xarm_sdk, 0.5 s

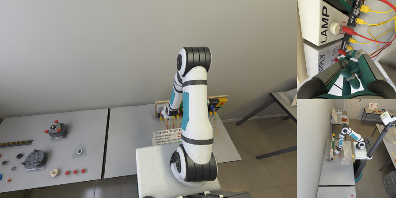R 488 -44 982, 39 -2 -92, -71 62 -31, 18, tips 0 33 87, 9 -1 144, -8 -8 125, -3 6 142, 19 3 102. Base. Camera 13 176 1875, 59 -9 -80, -14 -99 0
arm.set_servo_cartesian([488.3, -44.2, 982.2, -161.1, 13.3, -126.6])
arm.set_gripper_position(95)
arm.move_thumb(0.0, 32.6, 87.3)
arm.move_index(9.2, -0.8, 144.3)
arm.move_middle(-8.5, -8.1, 125.0)
arm.move_ring(-2.7, 5.7, 142.1)
arm.move_little(18.6, 3.4, 102.1)
base.move(0.0, 0.0, 0.0)

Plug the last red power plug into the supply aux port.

arm.set_servo_cartesian([497.4, -44.0, 984.2, -160.6, 13.6, -126.3])
arm.set_gripper_position(138)
arm.move_thumb(0.0, 28.0, 99.9)
arm.move_index(-12.0, 4.6, 128.3)
arm.move_middle(-12.7, -17.9, 109.7)
arm.move_ring(8.9, -8.9, 127.6)
arm.move_little(19.9, 6.1, 92.9)
base.move(0.1, 0.0, 0.0)
